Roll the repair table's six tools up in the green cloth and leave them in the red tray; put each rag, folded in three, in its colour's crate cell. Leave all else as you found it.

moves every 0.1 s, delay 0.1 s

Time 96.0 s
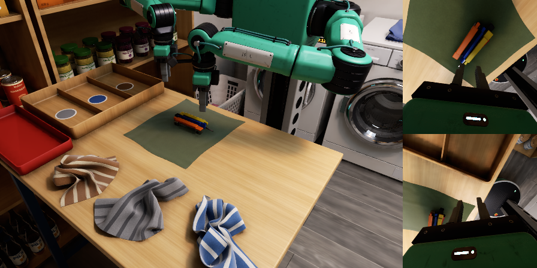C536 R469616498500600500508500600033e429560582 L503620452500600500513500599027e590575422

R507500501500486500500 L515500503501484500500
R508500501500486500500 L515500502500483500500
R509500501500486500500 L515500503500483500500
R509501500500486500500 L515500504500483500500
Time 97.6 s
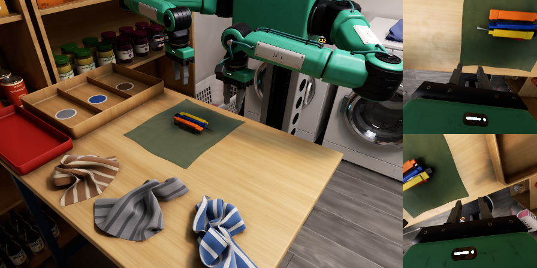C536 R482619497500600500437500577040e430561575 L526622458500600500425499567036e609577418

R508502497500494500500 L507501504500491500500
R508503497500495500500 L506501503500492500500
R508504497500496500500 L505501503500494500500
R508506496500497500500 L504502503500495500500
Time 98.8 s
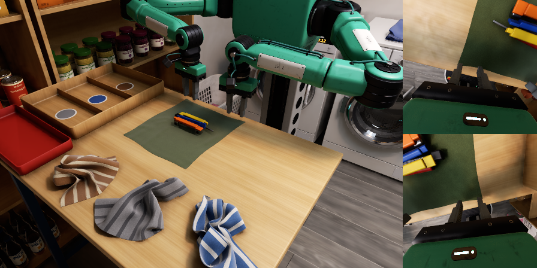C536 R490631492499600500427499568036e433567564 L529631461500600500414500551036e611583418

hold
hold
L500499500
hold
L500499501
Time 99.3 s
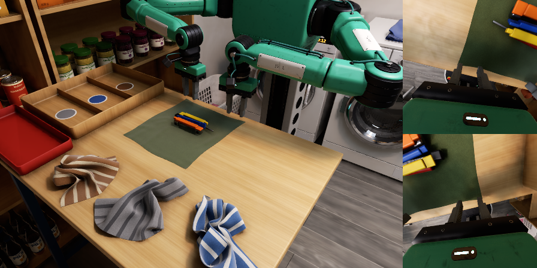C536 R490631492499600500427500568036e433567564 L529631461500600500414499551036e611582418

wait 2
R501503502 L501503502
R502507502 L501507502
R502509502 L501509502
R502509502 L501509501
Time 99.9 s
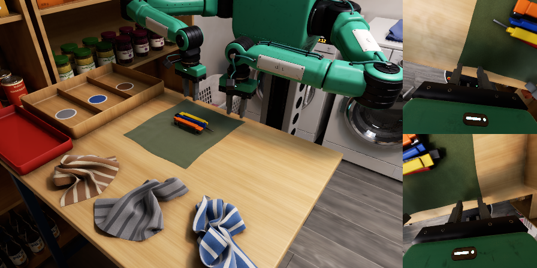C536 R490633492499600500427500568036e433568564 L529633462500600500414500551036e611583418

R501509502 L501508501
R501507502 L501506501
L501503501
hold
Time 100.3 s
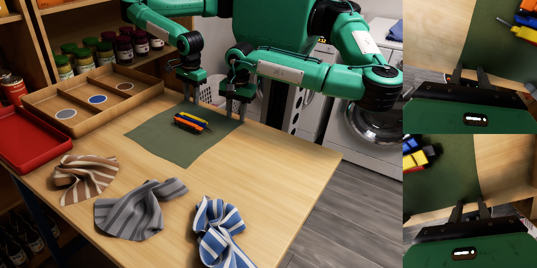C536 R490637493499600500427500568036e433570564 L529637462499600500414499551036e611585419

hold
R500500501
R500501501 L500501501
R501502501 L500502501
R501502501 L501502501
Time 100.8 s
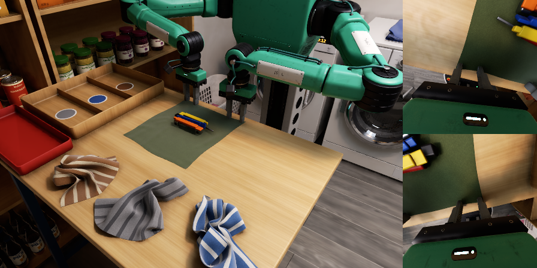C536 R490637493499600500427500568036e433571564 L529637462499600500414499551036e611586419

L501502501500500500497
L501503501500500500496
R501503501501500500496
R501503500 L500502501
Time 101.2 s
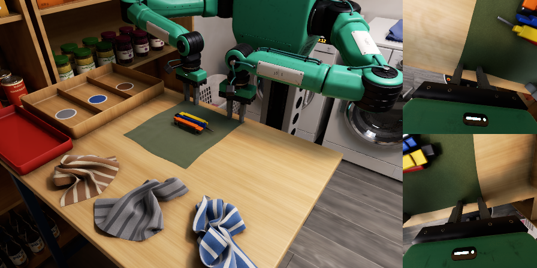C536 R490637493499600499427500569036e433571564 L529637462499600500414500551033e611586419

R502502500500499500495 L499502501500500500496
R502502500 L498502502
R501502500501500500496 L498502502501500500495
R502502500 L499502502
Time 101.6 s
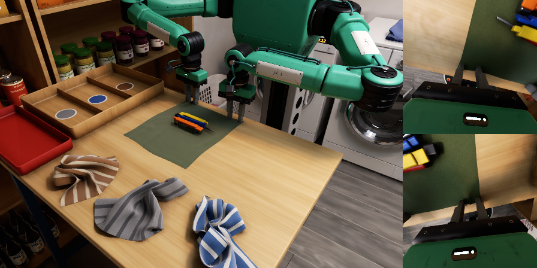C536 R491637492499600499427500568028e433571564 L528637462500600500414500551029e610586419

R502502499500500500496 L499502502500500500496
R502502499
R502502500500500500496 L498502502500500500496
R502502500 L498502503
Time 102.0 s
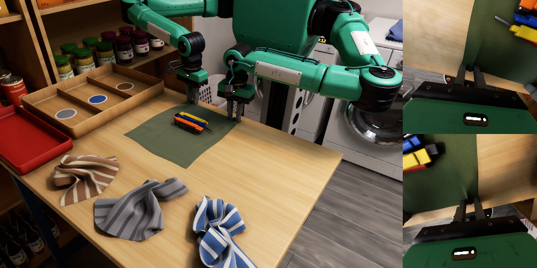C536 R492637492499600500427500568020e433571563 L528637462500600500414500551020e610586419

R502502499501500500496 L499502503500500500496
L499502502
R502503499500500500497 L499502502500500500497
R502502499 L499502502
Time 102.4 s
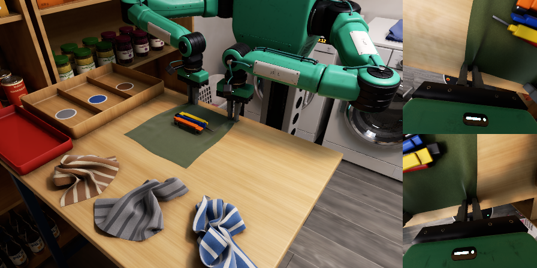C536 R492637491499600500427499568012e434571562 L527637463500600500414500551012e609586419

R502502500500500500497 L499502502500500500497
R502502499 L498502502
R502502499 L499502502
R502502499 L499502502
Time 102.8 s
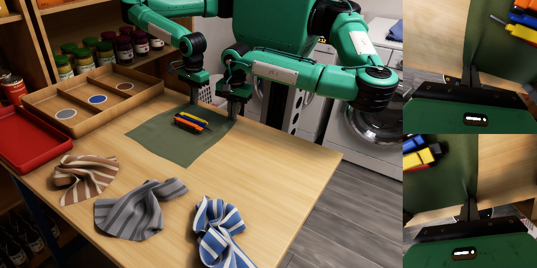C536 R493637491499600500427500568002e434571561 L526637463500600500414500551002e608586419

R502503499 L499502502
L499502502
hold
hold
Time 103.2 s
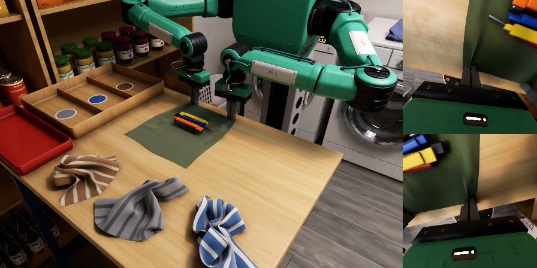C536 R493637490499600500427499568002e434571560 L525637464500600499414500551002e607586419

hold
R500498500500500499500 L499497500501501500500
R499493499499500498500 L498492498502502501500
R498487498498499498500 L498487497502502502500
R499484498498499498500 L498483497502503502500
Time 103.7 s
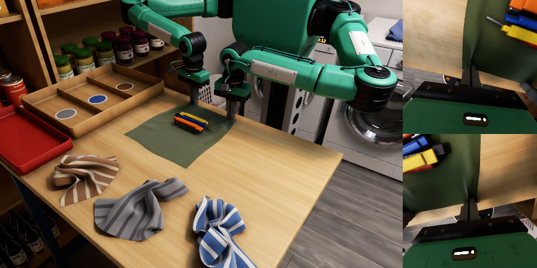C536 R493636490501600499427501568002e434571561 L525636463499600501415499552002e607586419

R498483497498499498500 L497482496502504502500
R496485496499499498500 L496484494502504502500
R494486495500499497500 L494485493502504501500
R493486493501498496500 L493485492503504499500
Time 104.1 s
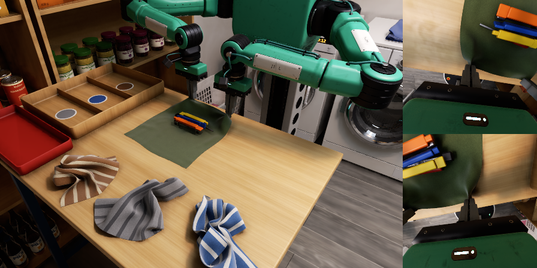C536 R492630488504600497426505567002e433568563 L523629461496600504418494556002e609583419

R492486491502498495500 L491485492504504498500
R491486490503498495500 L490486491506505498500
R491488490504498495500 L491488489506504497500
R491490489505499494500 L491491488506502496500
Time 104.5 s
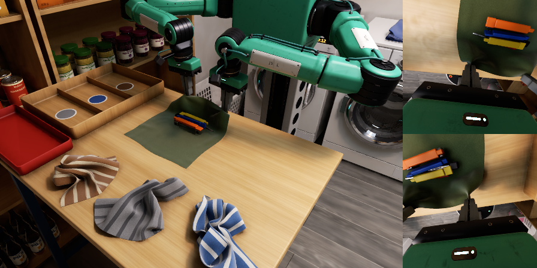C536 R488624484511599500424508565002e433567563 L519623457499599511421492561002e606581419

R490492488505499494500 L489493488507501496500
R489494488505498494500 L488494487507501496500
R488496487505499493500 L488494487507500495500
R487496487506499493500 L488495488507499494500
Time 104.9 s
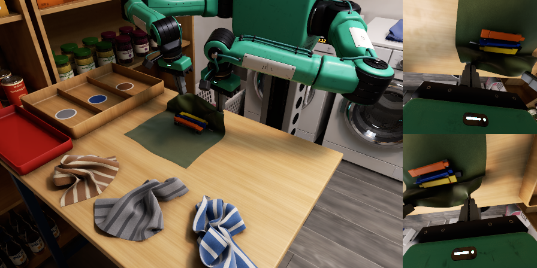C536 R483620478520598509424510564002e435568559 L515620450505597522422490562002e602581420

R487497488506499494500 L488497488507499494500
R489498488506499494500 L489498487507500494500e479497506
R489499488507499494500 L489500488507500494500e478492506
R489501488507500494500 L490502489506500494500e479489506
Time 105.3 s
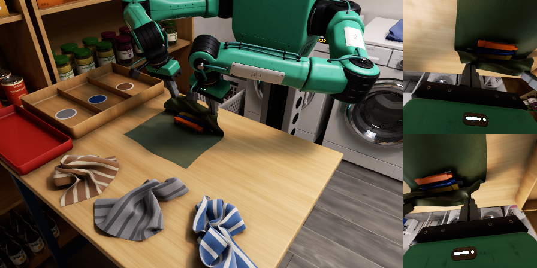C536 R477619472530594518424512564002e438570552 L509618444514593533421490561002e594580421

R490504489507500493500 L490504489507501494500e476490508
R490505489507499493500 L489505490507501494500e474490509
R491507491507499494500 L491507491507500494500e475493510
R492507492507500495500 L493507491506500494500e475497511
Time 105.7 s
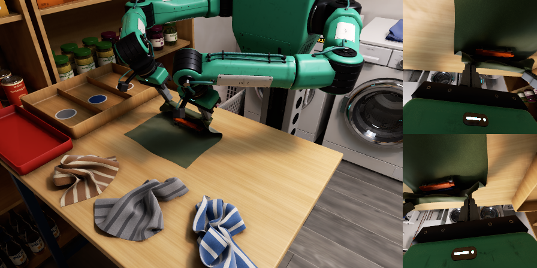C536 R473621466539587529424512564002e443572544 L504620439523587543421491560002e584575424

R493506493506500495500 L494506493506501495500e476499511
R495509495506499495500e517506477 L496509495506501495500e476506512
R496508494506499495500e518500478 L496508495505500495500e477505513
R497506494505500495500e520502477 L496508495505500495500e474501514
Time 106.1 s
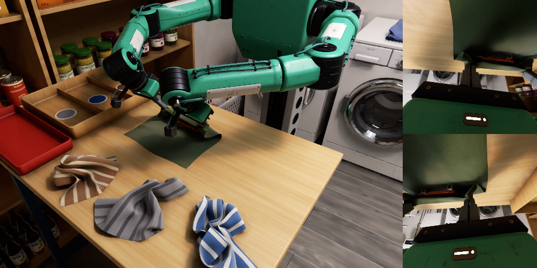C536 R469625463546580539425512565002e449576535 L501624435531580552421492560002e575575428

R498509497504500496500 L497508496504500496500e476504514
R498506498503500498500 L498505498503500497500e482505512
R500502500502500499500 L500503500
hold
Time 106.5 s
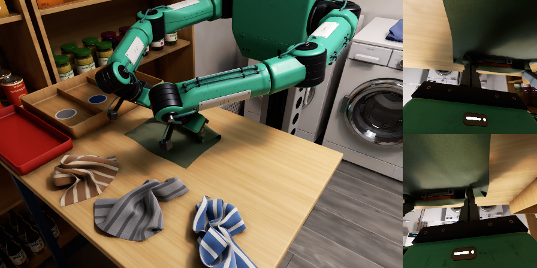C536 R468628460551574544426512566002e455577528 L499627433536574557420492559002e568576433

hold
hold
hold
hold
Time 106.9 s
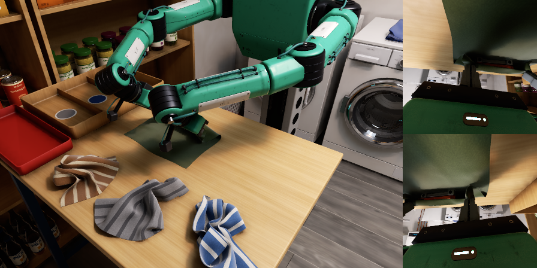C536 R468628460551574544426512566002e456577528 L499628433536574557420493560002e567576433

hold
R501499502 L501499502
hold
hold
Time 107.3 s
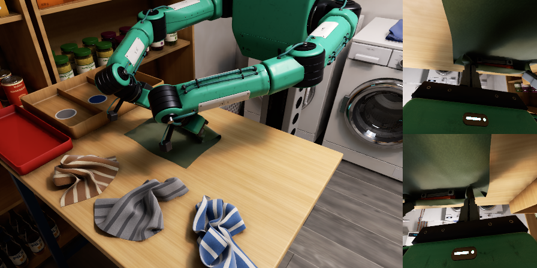C536 R468628460551574544426512566002e456577528 L499628433536574557420493560002e567576433

hold
hold
hold
hold
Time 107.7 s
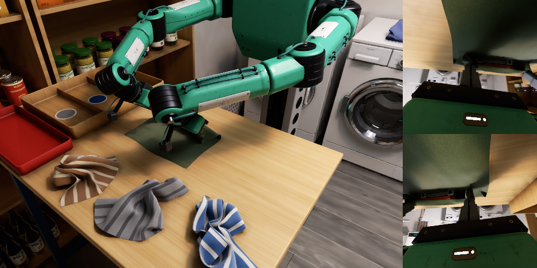C536 R468628461551574544426512566002e456577528 L499628433536574557420493560002e567576433

hold
hold
hold
hold
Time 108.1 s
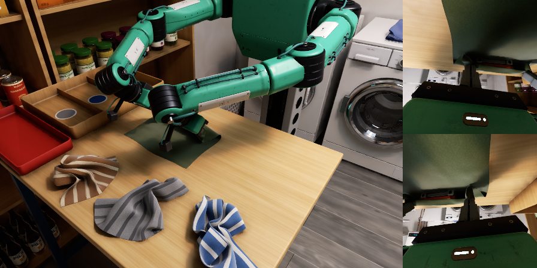C536 R468628461551574544426512566002e456577528 L499628433536574557420493560002e567576433

hold
hold
hold
hold
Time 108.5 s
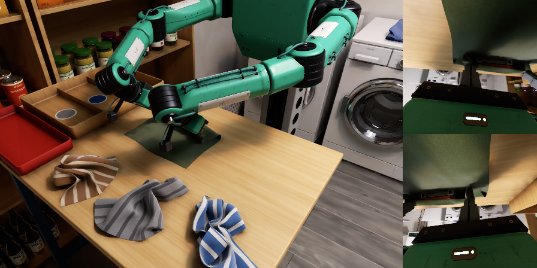C536 R468628461551574544426512566002e456577528 L499628433536574557420493560002e567576433

hold
hold
hold
hold
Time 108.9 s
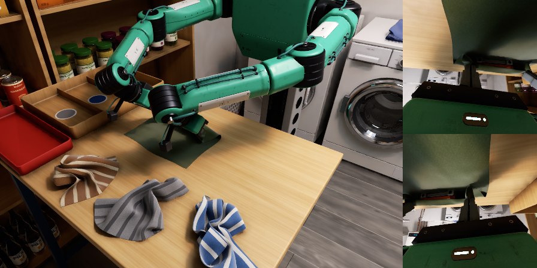C536 R468628461551574544426512566002e456577528 L499628433536574557420493560002e567576433

hold
hold
hold
hold
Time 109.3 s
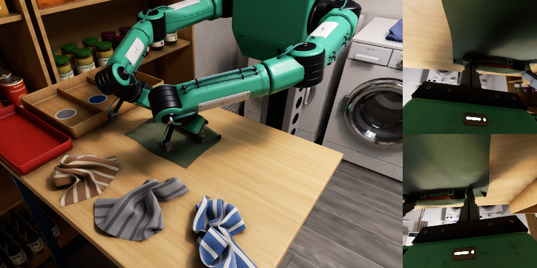C536 R468628461551574544426512566002e456577528 L499628433536574557420493560002e567576433

hold
hold
hold
hold
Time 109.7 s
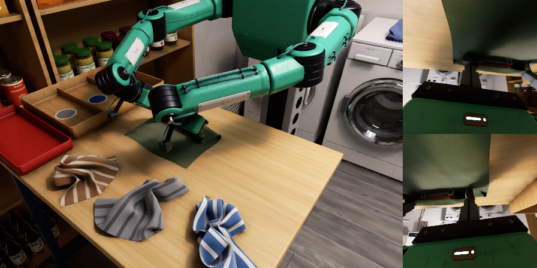C536 R468628461551574544426512566002e456577528 L499628433536574557420493560002e567576433

hold
hold
hold
hold
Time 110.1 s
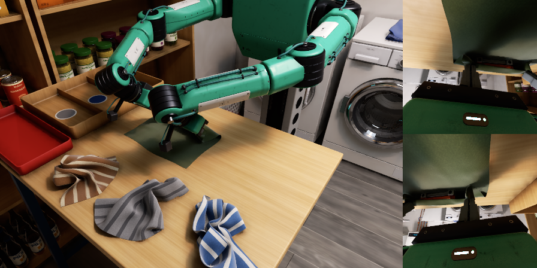C536 R468628461551574544426512566002e456577528 L499628433536574557420493560002e567576433

hold
hold
hold
hold
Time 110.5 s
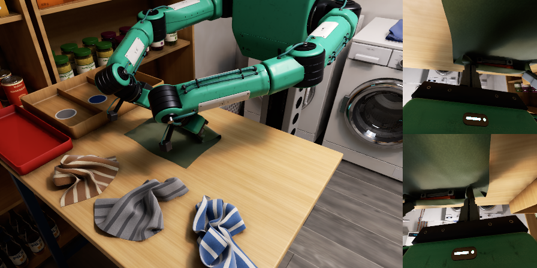C536 R468628461551574544426512566002e456577528 L499628433536574557420493560002e567576433

hold
hold
hold
R499502500 L500501499
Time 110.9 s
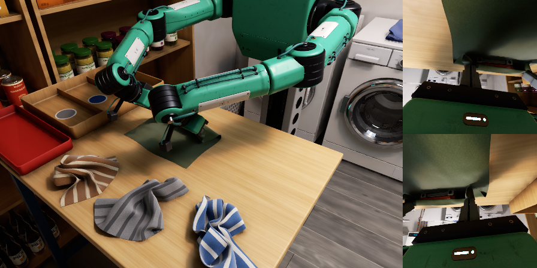C536 R468628461551574544426512566002e456577528 L499628433536574557420493560002e567576433

R497504497 L499503497
R495505495e516499482 L497505496e485501510
R494505495e518496480 L497506495e482498512
R494504496e519498482 L497504495500500500500e483500512
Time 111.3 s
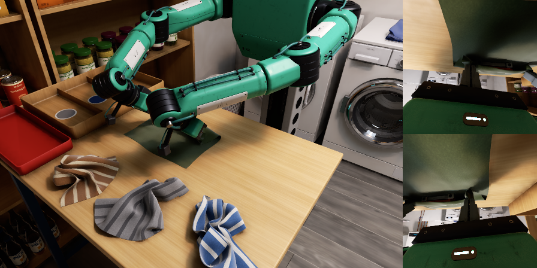C536 R466631458551573545426512566002e459577525 L498630431536573558420493560002e565576435

R495505498e519500484 L498504496e484502511
R497505499e516504485 L499505498
R498504500e515506487 L500505498
R498506501e515507487 L501506499
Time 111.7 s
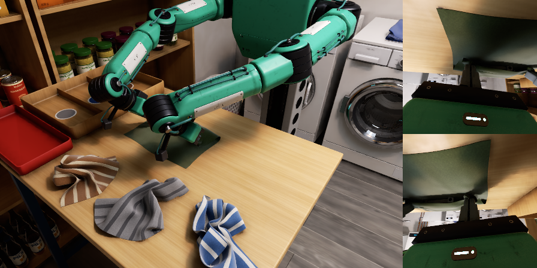C536 R463633456551573544426512566002e465575520 L497632429536573558420492559002e560575438

R499506501e516506487 L501505500
R499504501 L501505500
R500501502 L501502500
hold
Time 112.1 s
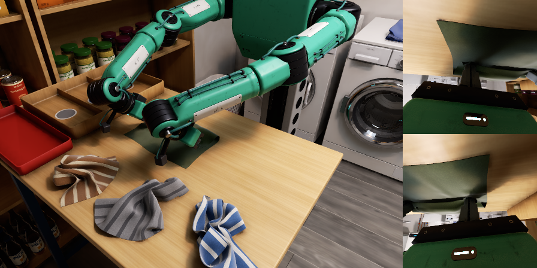C536 R462635456551574544426512566002e469576517 L496635428536573558420492560002e559577440

hold
hold
hold
R500501504500499501507 L502500500499501500507
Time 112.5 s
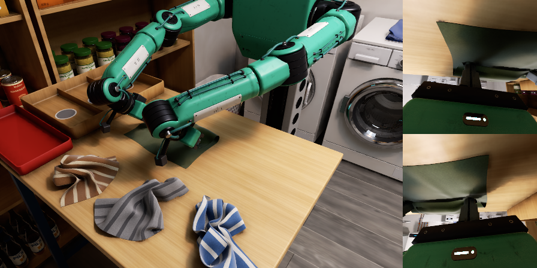C536 R462635456551574544426512566002e469576517 L496635428536573558420492559002e558578440

R500501504500500500516 L503500500500500500516
R500500504 L503499500500500500500
R499499504500500500506 L503499499500500500506
R499499505 L503499499e494498506
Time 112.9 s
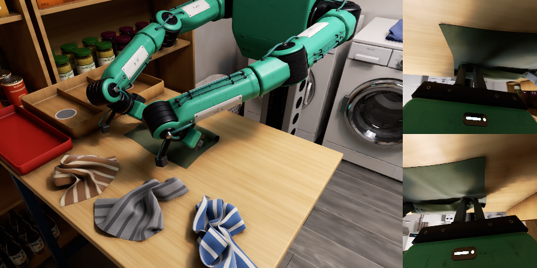C536 R462635456551573544426512566024e469577517 L497635427536573558420492560024e559578440

R499500505e506502496 L503499499e493497506
R496499503499500501500e511502492 L500497497499500501500
R494495499498500502500e515504492 L498495494498500502500
R492491497496500503500 L497492492496500503500
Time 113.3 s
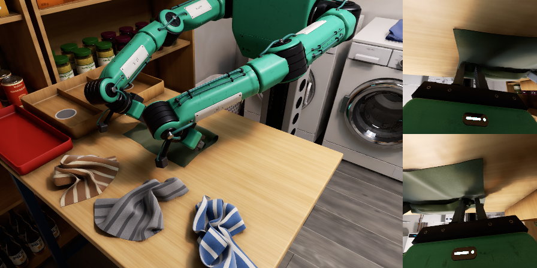C536 R460635456551574544426512566024e470576516 L497635426535574557420492560024e557576441

R492489497496500505500 L498490492495500504500
R493489500495500506500 L500488493494500505500
R496488501494501507500e478470516 L501488494492500505500
R496485502492501509500e475468520 L502486495490500506500
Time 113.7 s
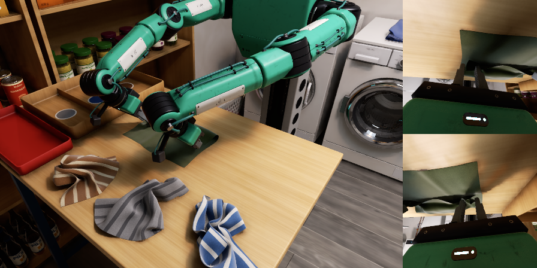C536 R456631454545580539425511565024e470570516 L496631421531580551421492560024e559572439

R495485501491501511500e480471520 L502484496489500508500
R496485500492502512500e484476519 L503485495488500508500
R496482499492502511500e487478518 L501483494488499508500
R497487500493501509500e490487513 L501487496491500506500
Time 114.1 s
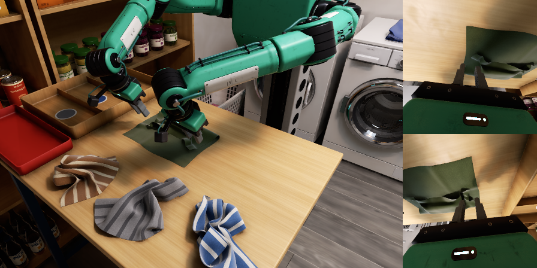C536 R454625453532591527425507566024e459555526 L496624419522591535421495562024e570560432

R497490500494501506500 L501490497494500505500
R498494501497501503500 L501494498496500503500
R500497501499500501500
R501499501
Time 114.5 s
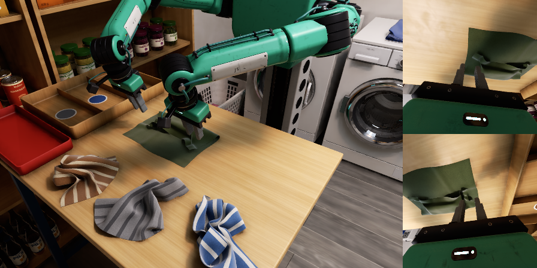C536 R452621453525595520425505566024e456548532 L496621417516595527422495562024e576554430

hold
hold
R498502496498500503505e501510495 L496502498497499501505
R495505489496500506500e501514494 L490505494494499503500e490501506
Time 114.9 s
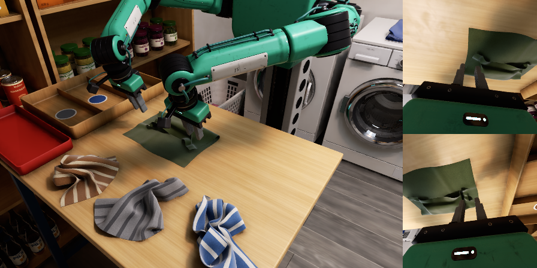C536 R452621453524595520425505566024e455548532 L496621417516595527421496562024e576554430

R492508485494500507500 L486508491492500505500e490500506
R490510483493499509500 L485508490490500506500
R490510483493499510500 L485509490490499506500
R491509484493499509503 L485509490490499506503
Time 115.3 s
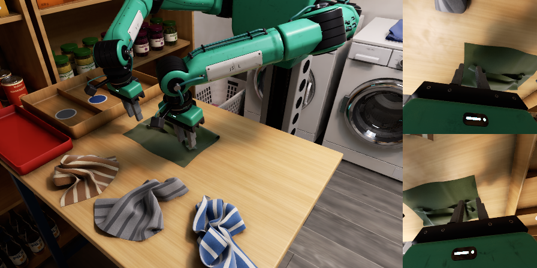C536 R448626445512599511424502565029e456551530 L490625412509599514421498562029e573553431

R492510488494499507500 L488510492492500505500
R494511492495499505500e499515497 L492511496494500504500
R497511496496500504500 L497512498496500503500
R498512499498500502500 L500513500497500502500
